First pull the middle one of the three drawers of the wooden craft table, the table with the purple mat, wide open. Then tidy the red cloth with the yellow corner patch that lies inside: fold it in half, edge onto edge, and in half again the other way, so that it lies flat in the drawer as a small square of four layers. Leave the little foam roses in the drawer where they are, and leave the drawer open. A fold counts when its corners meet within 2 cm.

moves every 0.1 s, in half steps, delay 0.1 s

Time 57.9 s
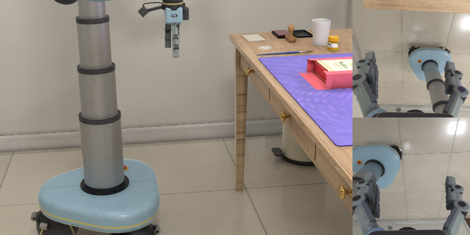C521 R497615697501600500511500401104e422556668 L539598855500600500511500401104e464565848

hold
R500504500 L500506500
R500518500e500518500 L500520500e500518500
R500536500e500536500 L498536499e500536500
R499550502e498548503 L498550499e498548499
R500552500e499548504 L500550500e498546499
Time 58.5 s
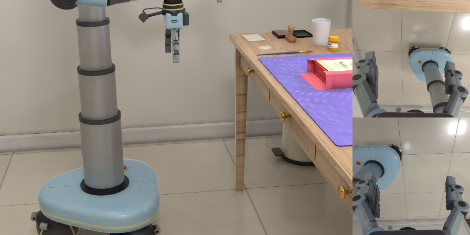C521 R497622697501600500511500401104e422563668 L539605855500600500511500401104e463571848

R498548499e499544502 L499548502e500546500
R500540500e501540496 L499540502e502544501
R500526500e504532488 L500528500e504542501
hold
hold
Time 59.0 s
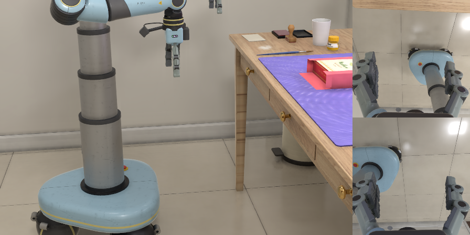C521 R497630697501600500511500401104e422572667 L539614856500600500511500401104e464582848

L500496500
hold
hold
R516508499498498496500
R535516496496498489492
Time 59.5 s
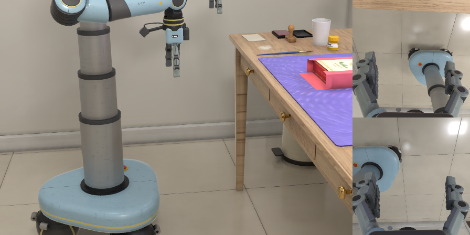C521 R498631697502600500512499401104e422572668 L539613855500600500511500401104e464581848

R560524493492496481500
R578532489489496474487
R591536488487494470500
R596536489486494469494
R597536488484494468500
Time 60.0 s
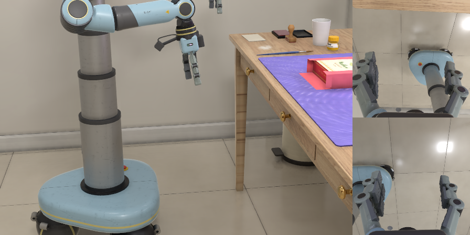C521 R518639695522597491514488402085e427582682 L539613855500600500511500401104e464581848

R597538488485494466494
R597538488485494466500
R597536490485494466494
R597534490485492466500
R596534489485492466495
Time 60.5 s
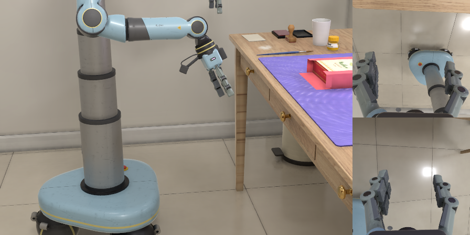C521 R543649691549585481514471405073e437589695 L539613856500600500511500401104e464581848

R591532488486494469500
R583530490489496472500
R562522494491496478500
R540514497494496485500
R520504497496498492500
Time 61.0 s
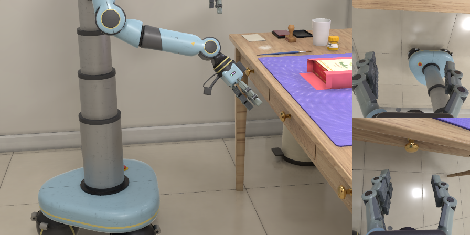C521 R562656689566571476511460409069e449589703 L539614855500600500511500401104e464581848

R507500498498500496497
hold
hold
hold
hold
R513506500
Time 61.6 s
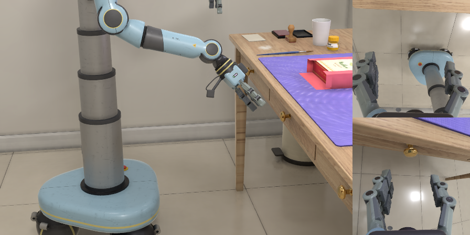C521 R563656689567570476510459409065e449589703 L539613856500600500511500401104e464581848

R528516496
R546524495
R555528494
R554526495
R544524495500500500494
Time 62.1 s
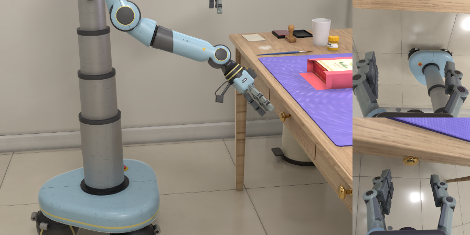C521 R573662688567570476510459409065e465586707 L539613855500600500511500401104e464581848

R534520495
R526518495500500500492
R522516494
R518514496
R510508500
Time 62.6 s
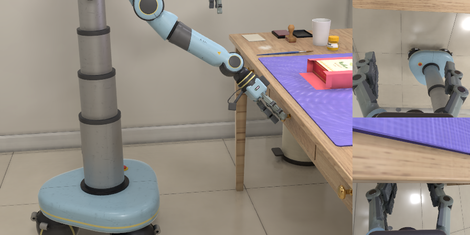C521 R581667686568570476510459409054e482577710 L539613855500600500511500401104e464581848

hold
hold
R498498499502500501460
R500500500500500500460
R500500500500500500460
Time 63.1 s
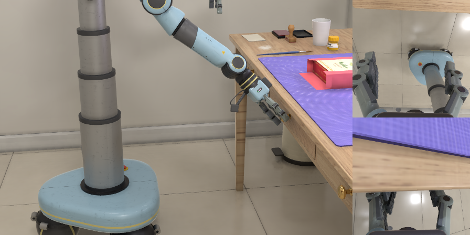C521 R582668686567570476510460409051e484576710 L539614856500600500511500401104e464581848

R499498502500498500460
R500498500500500500465
R499500502500500500500
hold
hold
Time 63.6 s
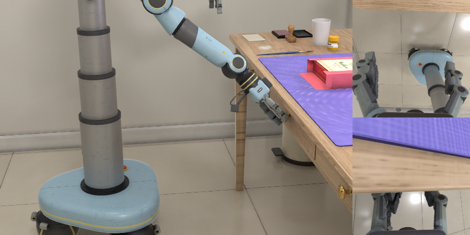C521 R582668686567570476510459409032e484576710 L539613856500600500511500401104e464581848

hold
R478500499
R454500495
R419502492
R394500488
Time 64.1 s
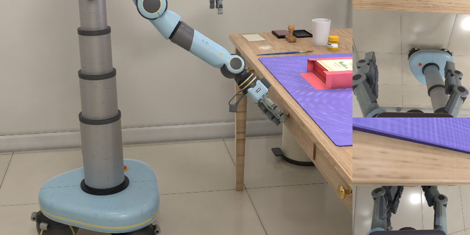C521 R578668685567570476510460409032e470584707 L540614855500600500511500401104e464581848

R381500486
R381500486
R384500485
R384500485
R381500486
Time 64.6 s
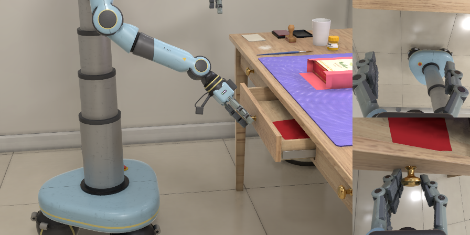C521 R549668682568570477510460409032e436589698 L540614855500600499511500401104e464581848

R379500484
R379500484
R379500484
R379500484
R378500483
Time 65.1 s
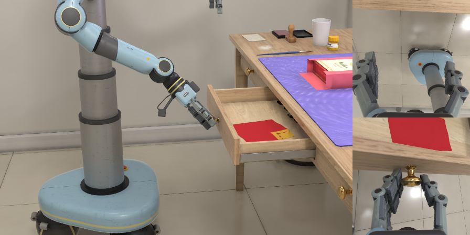C521 R519668679568569477509460409032e411583691 L540614855500600499511500401104e464581848

R378500483
R378500483498500503500
R378498483
R378498483
R376498482
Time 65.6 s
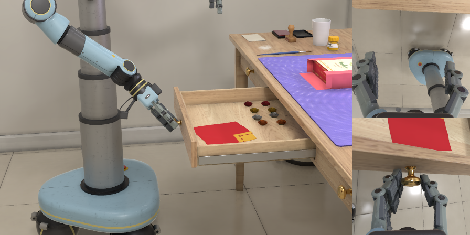C521 R490668676568569476509460409032e391572686 L540614855500600500511500401104e464581848

R376498482
R376498482
R376498482
R380496483
R388496483
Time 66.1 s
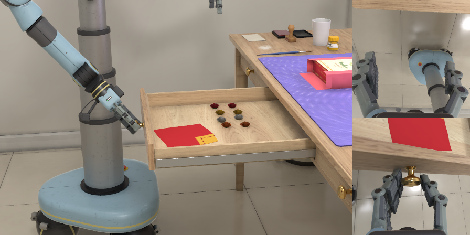C521 R460668673568570477509460409032e377560685 L540614855500600500511500401104e464581848

R411496486
R436496489497500500500
R463496492
hold
hold
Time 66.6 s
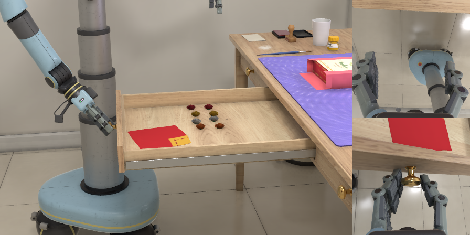C521 R445668671568570477510460409032e373556685 L539614855500600500511500401104e464581848

hold
R489496494497500500523
hold
hold
hold
